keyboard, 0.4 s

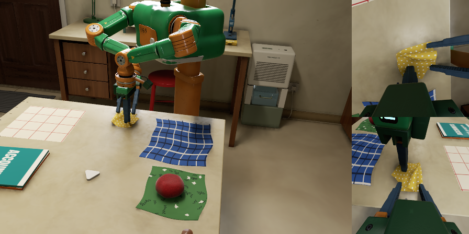R -161 566 1067, -9 70 -71, -99 2 14, 48. L -147 566 1000, 0 100 1, 26 -1 97, 0. Camera 583, 2 48 88, 100 -5 0

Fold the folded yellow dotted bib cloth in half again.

L> a3 w8 q8
